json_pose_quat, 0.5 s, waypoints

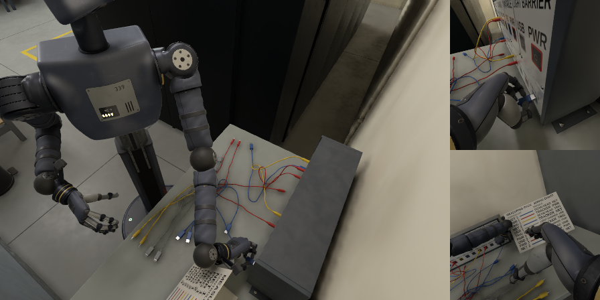R 313 -116 243, 22 86 -46, 97 -14 20, 96, tips 15 -12 123, 21 106 124, 4 106 125, -13 107 122, -28 104 102. L 606 243 55, 42 28 -86, 47 -88 -5, 5, tips 17 -33 107, 18 -60 108, 6 -45 62, -10 -43 56, -22 -42 51. Base. Camera 777 26 979, -56 30 -77, 44 90 3
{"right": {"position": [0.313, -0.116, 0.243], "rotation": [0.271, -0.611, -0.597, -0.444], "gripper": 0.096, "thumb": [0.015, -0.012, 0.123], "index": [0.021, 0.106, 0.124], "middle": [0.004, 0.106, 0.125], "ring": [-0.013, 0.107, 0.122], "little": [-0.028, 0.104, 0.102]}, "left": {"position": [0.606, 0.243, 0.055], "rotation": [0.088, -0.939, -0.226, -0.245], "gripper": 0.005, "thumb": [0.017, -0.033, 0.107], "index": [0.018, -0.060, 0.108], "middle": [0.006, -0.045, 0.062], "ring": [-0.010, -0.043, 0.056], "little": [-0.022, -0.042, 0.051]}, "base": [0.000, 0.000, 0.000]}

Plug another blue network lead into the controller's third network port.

{"right": {"position": [0.315, -0.115, 0.242], "rotation": [0.272, -0.611, -0.597, -0.443]}, "left": {"position": [0.623, 0.248, 0.056], "rotation": [0.087, -0.938, -0.226, -0.247], "gripper": 0.000, "thumb": [0.021, -0.056, 0.092], "index": [0.023, -0.037, 0.091]}}
